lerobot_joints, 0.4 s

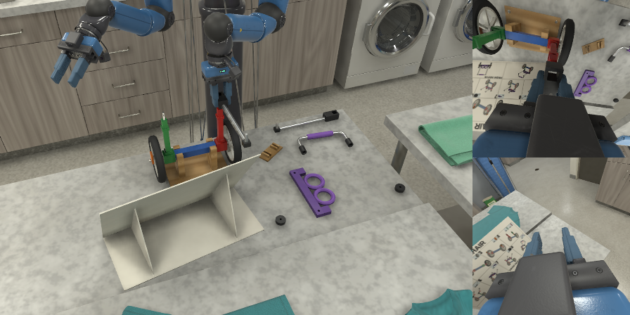R joints 29 -3 127 4 -59 -3, 527 -445 412, 82 -38 -43, -42 -91 0, 40. L joints -36 18 97 -3 -112 -132, 460 -45 270, 8 1 -100, -24 97 0, 27. Torso joints 842. Base. Camera 1556 -111 1062, -73 7 -68, 10 100 0
{"right_j1.pos": 28.6, "right_j2.pos": -3.3, "right_j3.pos": 127.1, "right_j4.pos": 3.7, "right_j5.pos": -59.1, "right_j6.pos": -3.4, "right_grip.pos": 43, "left_j1.pos": -36.1, "left_j2.pos": 17.7, "left_j3.pos": 97.4, "left_j4.pos": -3.5, "left_j5.pos": -112.1, "left_j6.pos": -131.7, "left_grip.pos": 29, "t1.pos": 841.8, "forward.pos": 0.0, "left.pos": 0.0, "turn_left.pos": 0.0}

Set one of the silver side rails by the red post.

{"right_j1.pos": 28.6, "right_j2.pos": -3.3, "right_j3.pos": 127.1, "right_j4.pos": 3.7, "right_j5.pos": -59.1, "right_j6.pos": -3.4, "right_grip.pos": 43, "left_j1.pos": -35.4, "left_j2.pos": 18.1, "left_j3.pos": 95.0, "left_j4.pos": -1.9, "left_j5.pos": -111.6, "left_j6.pos": -131.7, "left_grip.pos": 15, "t1.pos": 841.9, "forward.pos": 0.0, "left.pos": 0.2, "turn_left.pos": 0.0}
